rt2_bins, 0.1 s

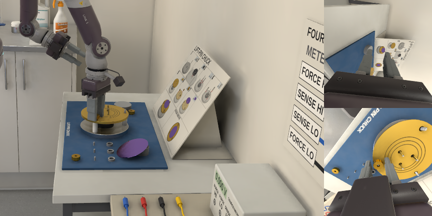R 446 -63 84, 0 0 -100, 53 85 0, 34. L 399 318 161, 86 -23 -45, 44 -11 89, 30. Base. Camera 384 -1461 642, 18 92 -35, 98 -16 8

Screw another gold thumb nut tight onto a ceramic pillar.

0 128 128 128 128 128 86 255 128 128 128 128 128 128 174 128 128 128
